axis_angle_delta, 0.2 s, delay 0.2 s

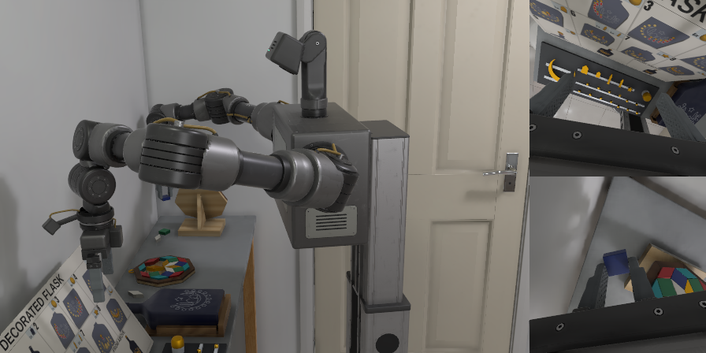R 471 -682 125, 1 0 -100, -89 -46 -1, 28. L 531 292 270, 0 0 -100, 0 -100 0, 110. Base. Camera 309 1408 814, -9 -95 -29, -99 10 -3

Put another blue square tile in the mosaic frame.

right position: 0.6 2.2 0.8; rotation: 0.01 0.04 1.00 16.9; gripper: 2.4
left position: 0.0 0.0 0.0
base: 0.0 0.0 0.0
